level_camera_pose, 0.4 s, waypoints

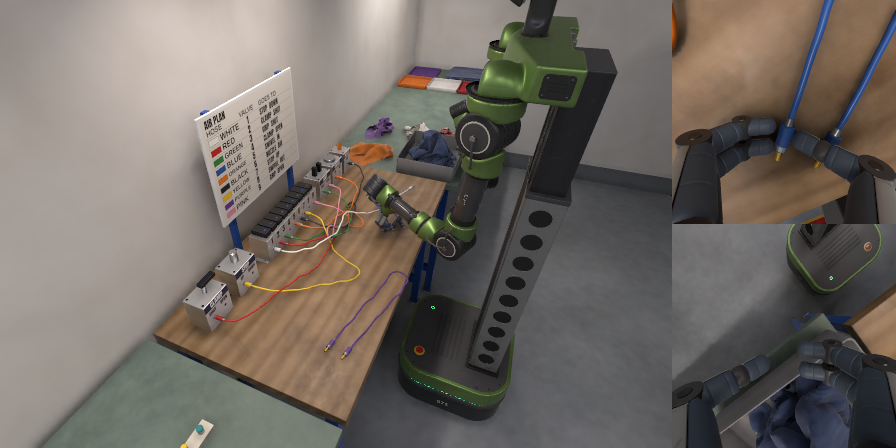R 603 867 1595, 8 99 -15, -86 0 -51, 27, tips 0 -22 129, 12 21 131, -12 21 130. L 196 970 1192, 4 100 2, 89 -4 45, 16, tips 0 17 129, 12 -16 130, -12 -16 130. Base. Camera 969, -2 62 78, 100 3 0
R651717649508599485414500449027t500500500i500500500m500500500 L549742548504600502589496545016t500500500i500500500m500500500 B500500500

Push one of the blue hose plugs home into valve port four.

L549743548504600501589496545012t500499500i500506500m500501500
